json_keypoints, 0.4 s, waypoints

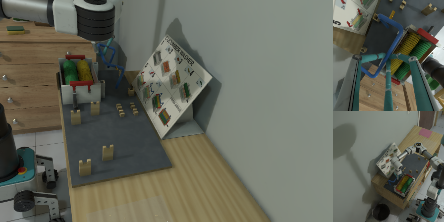R 473 -19 176, 8 0 -100, -100 5 -8, 4, tips 0 -16 199, 4 2 199, -4 2 199. Base. Camera 245 -1051 635, 42 71 -57, 90 -41 16
{"arm": {"points": [463.6, -18.9, 295.2, 484.5, -19.9, 176.4, 460.9, -18.8, 174.6], "thumb": [0.0, -15.8, 198.5], "index": [4.1, 2.2, 198.6], "middle": [-3.8, 1.9, 198.9]}, "base": [0.0, 0.0, 0.000]}

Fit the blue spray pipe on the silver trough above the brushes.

{"arm": {"points": [373.2, -14.7, 335.0, 402.7, -16.0, 217.9, 375.5, -14.4, 214.2], "thumb": [0.0, -3.7, 194.7], "index": [-11.6, -6.8, 191.4], "middle": [12.3, -6.9, 191.4]}, "base": [0.0, -0.1, 0.000]}
